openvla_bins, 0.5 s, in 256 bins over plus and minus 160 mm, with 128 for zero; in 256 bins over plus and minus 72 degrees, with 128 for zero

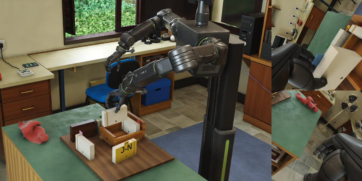R -132 -119 2252, -3 92 38, -87 16 -46, 42, tips 13 12 105, 17 66 106, 3 67 105, -10 67 102, -23 69 92. L -99 87 1763, -30 93 23, 52 36 -78, 19, tips 13 -23 104, 17 -54 105, 3 -54 105, -10 -54 102, -23 -51 92. Base. Camera 1835, 3 -92 -38

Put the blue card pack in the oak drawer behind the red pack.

128 128 129 128 128 128 134 128 128 128 128 128 128 128 128 128 128 128 128 128 128 128 138 122 146 128 168 143 14 127 128 128 128 128 128 128 128 128 128 129 128 128 128 128 128 128 128
